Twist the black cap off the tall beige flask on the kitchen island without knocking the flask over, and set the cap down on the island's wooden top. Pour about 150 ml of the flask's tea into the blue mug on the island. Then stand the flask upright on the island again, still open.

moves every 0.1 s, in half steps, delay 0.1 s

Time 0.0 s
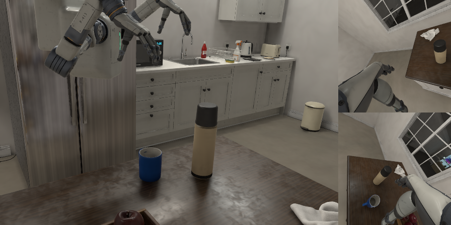C519 R476534478500600500598500481096t515488623i521606624m504606625r487607622l472604602e414539481 L505514561499600499402499520096t515512623i521394624m504394625r487393622l472396602e491476632

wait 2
R506502502501498498500
R512504504501496496500
R518506509502496494500
R526508516503494493500e496504502
R533508519504492488500e493504502
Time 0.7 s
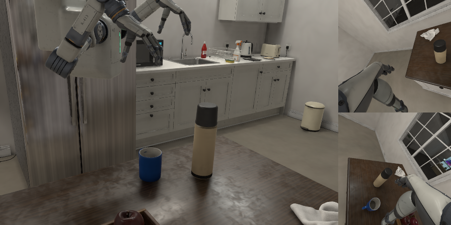C519 R479535479504600502599497483096t515488623i521606624m504606625r487607622l472604602e414539481 L505514561499600499402499520096t515512623i521394624m504394625r487393622l472396602e491476632

R538510523507490485500e495508503
R544514528509488482500e498514506
R548514533512488482500e498516506
R551514538515488478500e495516506
R550512543516488477500e492516507
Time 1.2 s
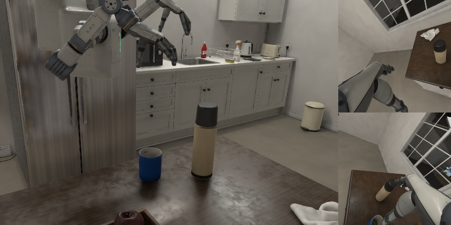C519 R491538487518598511598483493096t515488623i521606624m504606625r487607622l472604602e413541482 L505514561499600499402499520096t515512623i521394624m504394625r487393622l472396602e491476632

R551512548518488474500e494518508
R550510553522488472500e493520509
R549506554527490470500e491522511
R546504555532492469500e490522512
R540502552534496471500e487520513
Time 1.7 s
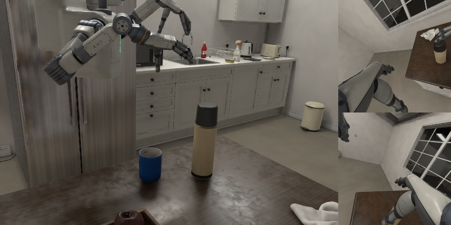C519 R506539502539586533592460497096t515488623i521606624m504606625r487607622l472604602e411546484 L505514561499600499402499520096t515512623i521394624m504394625r487393622l472396602e491476632

R535498549537500470500e484520513
R530494542538502469500e483522515
R527494534542506470500e483522515
R521494522544510471500e482520516
R517496511544516474500e482518516
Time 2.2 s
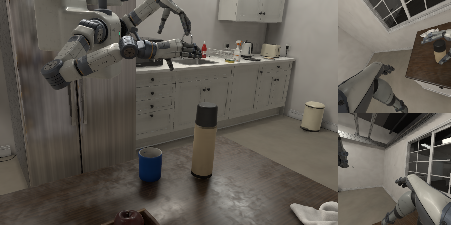C519 R515536514560555558577441477096t515488623i521606624m504606625r487607622l472604602e407551487 L505514561499600499402499520096t515512623i521394624m504394625r487393622l472396602e491476632

R510498500544520477500e480514515
R505502491546522478500e479516517
R499508479546526481500e481516521
R495516468542530485500e479514517
R489522463541532487500e480508515
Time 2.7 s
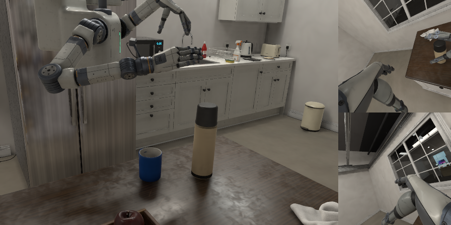C519 R518535512580515558556445438096t515488623i521606624m504606625r487607622l472604602e402555492 L505514561499600499402499520096t515512623i521394624m504394625r487393622l472396602e491476632

R483532458542536490500e480508515
R477538456538536494500e480508515
R472544455535536498500e480508515
R467548455531536499500e482506516
R464552458527536501500e483504515
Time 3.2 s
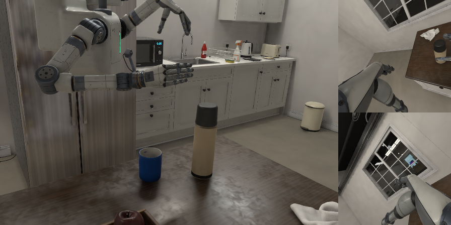C519 R513543498595493530527471408096t515488623i521606624m504606625r487607622l472604602e396558496 L505514561499600499402499520096t515512623i521394624m504394625r487393622l472396602e491476632

R460552463526536503500e484504513
R459550468525532504500e486504512
R458548472521530506500e487502510
R461544479516526505500e488502508
R465538483513522506500e491502508
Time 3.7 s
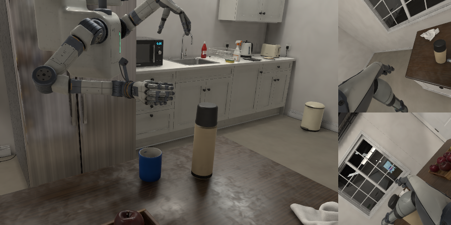C519 R502557487600494498497493400096t515488623i521606624m504606625r487607622l472604602e391559499 L505514561499600499402499520096t515512623i521394624m504394625r487393622l472396602e491476632

R468532485511520506500e491502508
R473526489509516505500e492500507
R479520494507512503500e495500503
R487512497503508502500
R494506498
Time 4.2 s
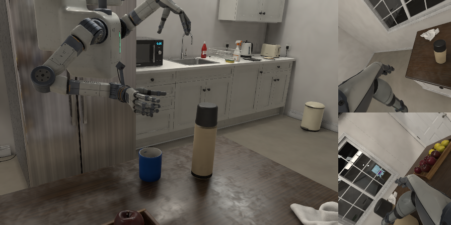C519 R495565483598499482482501402096t515488623i521606624m504606625r487607622l472604602e389559501 L505514561499600499402499520096t515512623i521394624m504394625r487393622l472396602e491476632

hold
hold
hold
R508506499
R520516498500502500500
R531528497
